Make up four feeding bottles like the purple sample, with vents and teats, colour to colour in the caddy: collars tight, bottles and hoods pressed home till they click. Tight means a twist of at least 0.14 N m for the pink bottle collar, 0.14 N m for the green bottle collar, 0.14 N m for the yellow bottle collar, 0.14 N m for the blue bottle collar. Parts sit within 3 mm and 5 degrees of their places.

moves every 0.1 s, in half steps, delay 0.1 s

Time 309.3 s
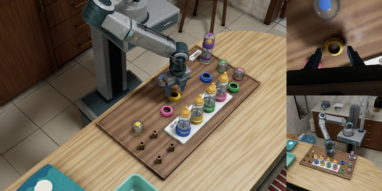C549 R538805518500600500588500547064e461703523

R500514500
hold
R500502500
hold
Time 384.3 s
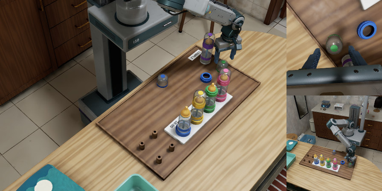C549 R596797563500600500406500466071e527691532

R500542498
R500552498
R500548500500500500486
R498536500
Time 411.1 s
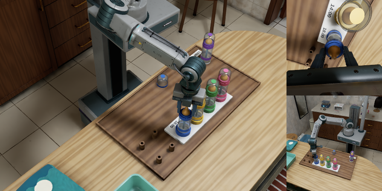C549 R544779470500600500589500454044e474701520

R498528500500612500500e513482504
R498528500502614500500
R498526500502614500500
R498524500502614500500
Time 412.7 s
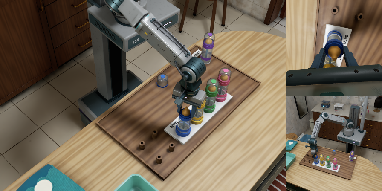C549 R544780470500600499418500557044e482689524

R498514500500552500500e500504498
R498514500500548500500e495510495
R498514500500546498500e497508495
R498514500500546498500
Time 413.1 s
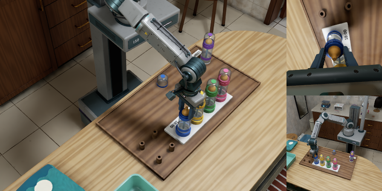C549 R544780470500600500445500584044e482689524

R500514500500544500500
R500514500500536500500
R500502498500498500500
hold
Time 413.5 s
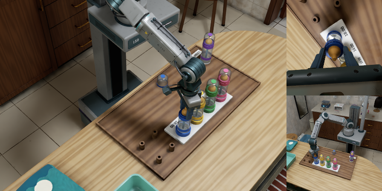C549 R544780470500600500468500595044e483688525

hold
hold
hold
R500500500500500500511
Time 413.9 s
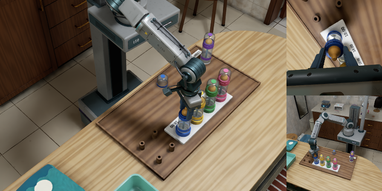C549 R544780470500600500462500593044e483689524

R500498500
hold
hold
hold
hold
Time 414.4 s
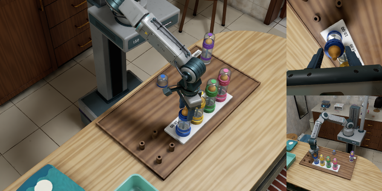C549 R544779470500600500462500593055e483688525

hold
R500474500
R500446500500498500500
R499426506500482500500
R498420514500464500500
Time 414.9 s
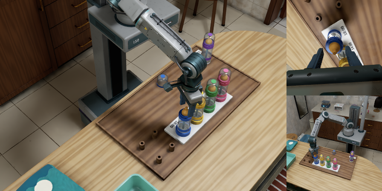C549 R544770471500600500457500590055e482684527

R492436533500448500500
R485460554500438500500
R479486574500434500500
R477504587502436500516
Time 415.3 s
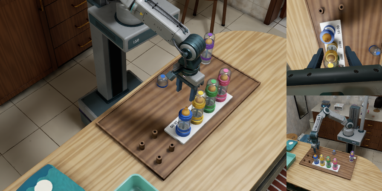C549 R541760481500600499423500564055e473676533

R476520593502440500500
R474530595502444500500
R474538593502448500500
R476542591502450500500
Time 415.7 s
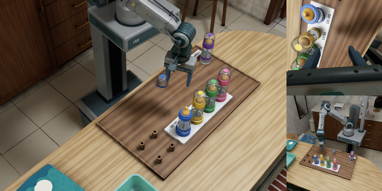C549 R535766502499600500403500525071e463672539

R477548587500450500500
R477552585500452500500
R477554585502450500500
R478558583502448500500e477520494
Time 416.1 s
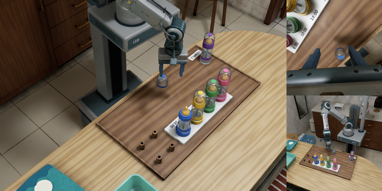C549 R530777520500600499401499488071e458672541

R479564578502446500500
R482566572502442500500
R486560557500442500500
R489552541500448500500
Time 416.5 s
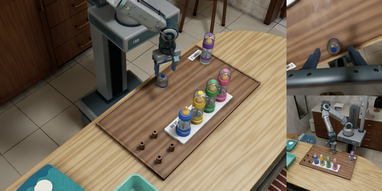C549 R526791535500600500415499447071e456679537

R494538521502460500500
R496524510502472500500
R500512502500486500500
hold
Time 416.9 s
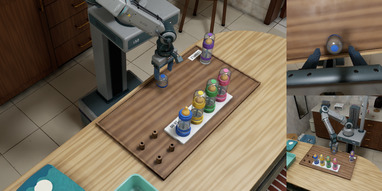C549 R525797538500600500429500430071e456683534

hold
hold
R498520500
R498542498
R498552498
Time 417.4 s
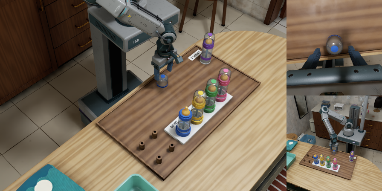C549 R525800538500600500429500430071e457686532

R500548500500500500486
R500536502
R500522500
R500510500
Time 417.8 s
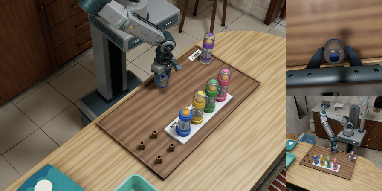C549 R525809538500600500429500430057e459693528

hold
hold
R500500500500500500484
hold
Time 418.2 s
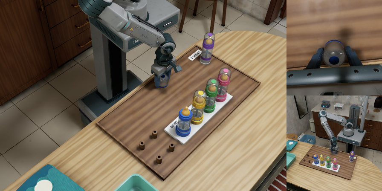C549 R525810538500600500429500430049e459693527

hold
hold
hold
hold
R501472494500506500500
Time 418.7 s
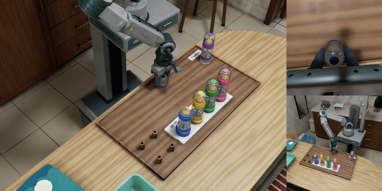C549 R525810538500600500429500430046e459693527

R502444486500512500500
R507424469500518500500
R515416450500522500500
R519416434500522500500
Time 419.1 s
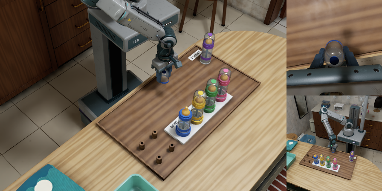C549 R526795532500600500420500440046e456683534

R521422426500522500500
R522430421500520500500
R522434417500518500500
R525438415500518500500
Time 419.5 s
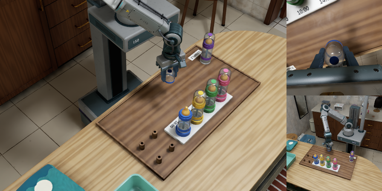C549 R531779515500600500412500452046e456679537

R525440413500518500500
R525444411498518500500
R524446409498518500500
R524448409498520500500
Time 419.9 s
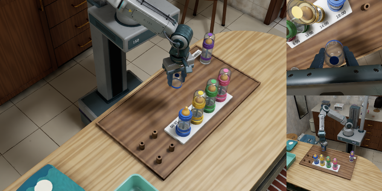C549 R537766496500600500406500465046e462679534

R526452407500522500500
R526458405500524500500
R526470409498528500500
R518500432498528500500
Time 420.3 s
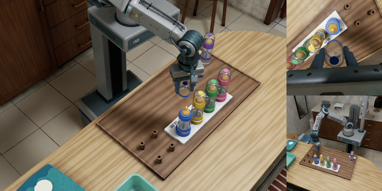C549 R542757476500600501401500483046e473683529

R511532461498524502500
R505562483498514502500
R501576494
R498566500
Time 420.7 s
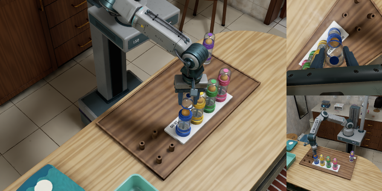C549 R544768470500600500400500494046e477690524

R500546502
R500522502
hold
R500500500
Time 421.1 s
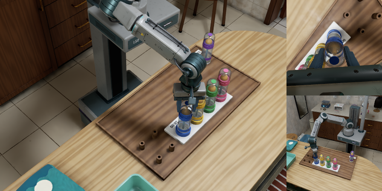C549 R544774470500600500400500494049e477693523

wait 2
R500502500
R500506500
R500510500
R500512500
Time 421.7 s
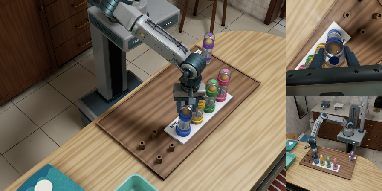C549 R544775470500600500400500494049e477693523

hold
R500502500
hold
hold
R500506500
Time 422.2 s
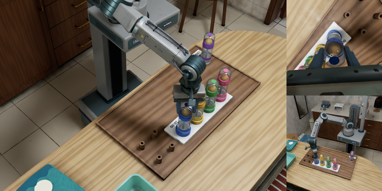C549 R544777470500600500400500494050e477694523

R500512500
R500514500
R500518500
R500522500
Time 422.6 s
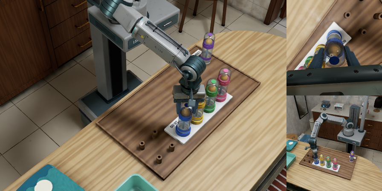C549 R544777470500600500400500494050e477694522

R500524500
hold
R500524500
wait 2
R500510500
R500500500500500500511
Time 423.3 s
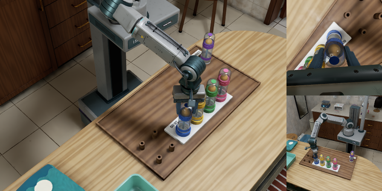C549 R544778470500600500400500494050e477694522

hold
R500504500
R500520500
R500534498
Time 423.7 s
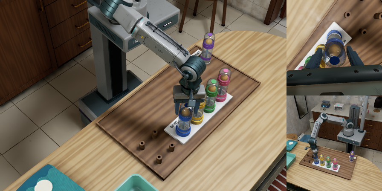C549 R544778470500600500400500494061e477695522

R500540500
R500538500
R500528500
R500518500
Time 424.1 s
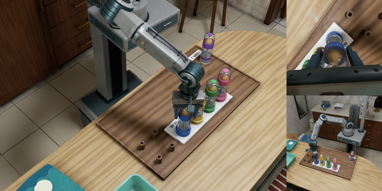C549 R544787470500600500400500494061e478699521

hold
hold
R500500500500500500479
hold
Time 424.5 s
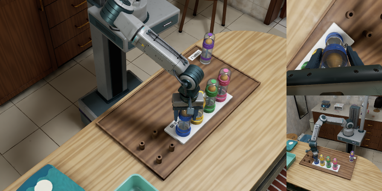C549 R544788470500600500400500494061e478699520

R500500500
hold
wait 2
R500496500
R500492500
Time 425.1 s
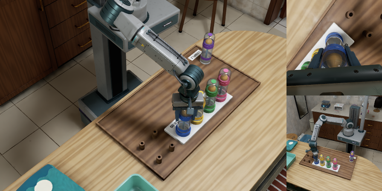C549 R544788470500600500400500494051e478699520

hold
R500500500
R500506500
R500512500
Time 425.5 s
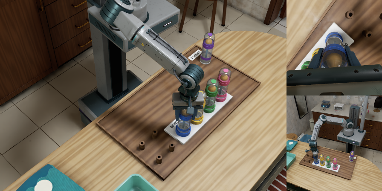C549 R544788470500600500400500494051e478699520

R500514500
R500520500
R500522500
R500524498
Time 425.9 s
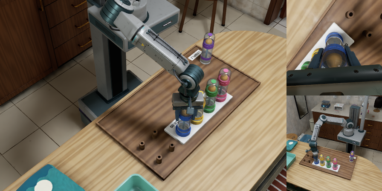C549 R544788470500600500400500494051e478700520

R498524498
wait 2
R498512498
R500502500500500500513
R500496500
